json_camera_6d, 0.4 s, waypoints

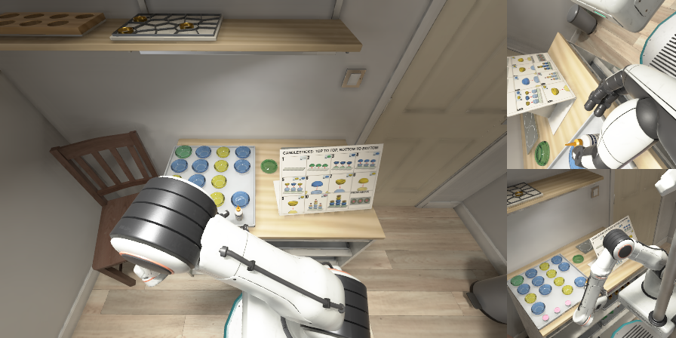R -72 202 765, 38 -58 72, 74 66 15, 65, tips 21 23 177, 33 109 178, 9 110 178, -14 57 93, -31 56 84. Base. Head 0 50. Camera 828, 0 -64 -77
{"arm": {"position": [-0.072, 0.202, 0.765], "rotation": [0.559, -0.476, -0.679, 0.739, 0.658, 0.146], "gripper": 0.065, "thumb": [0.021, 0.023, 0.177], "index": [0.033, 0.109, 0.178], "middle": [0.009, 0.110, 0.178], "ring": [-0.014, 0.057, 0.093], "little": [-0.031, 0.056, 0.084]}, "base": [0.000, 0.000, 0.000], "head": [-0.001, 0.881]}

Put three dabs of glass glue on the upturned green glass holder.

{"arm": {"position": [-0.071, 0.209, 0.778], "rotation": [0.250, -0.777, -0.577, 0.943, 0.331, -0.038], "gripper": 0.065, "thumb": [0.021, 0.023, 0.177], "index": [0.033, 0.109, 0.178], "middle": [0.009, 0.109, 0.178], "ring": [-0.014, 0.057, 0.093], "little": [-0.030, 0.056, 0.084]}, "base": [0.000, 0.000, 0.000], "head": [-0.002, 0.881]}
